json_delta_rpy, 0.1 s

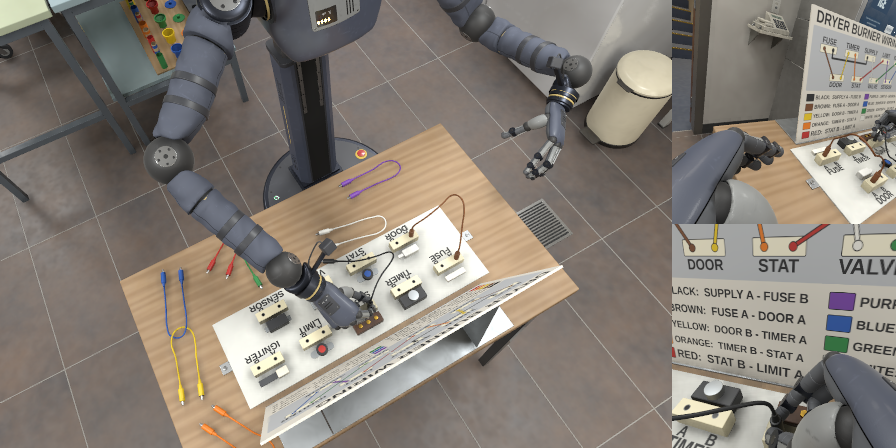R 644 -236 47, 4 64 -77, 100 -4 2, 0, tips 16 36 124, 16 57 125, 7 45 63, -10 42 56, -22 42 51. L 538 236 140, -15 -79 -59, -96 25 -9, 96, tips 15 12 123, 21 -106 124, 4 -106 125, -13 -107 122, -28 -104 102. Camera 941 -442 1131, -42 20 -89, 51 86 -4

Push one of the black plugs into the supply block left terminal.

{}
